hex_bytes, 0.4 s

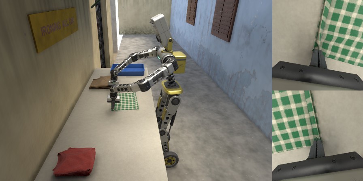R -248 894 1737, -9 98 -18, -99 -11 -11, 2. L -216 894 1434, -13 98 16, 99 11 10, 2. Base. Camera 923, 0 45 89, 100 1 0

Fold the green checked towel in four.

7FC80F832800800800F447F97F78367F17FA7FFFFF800800800
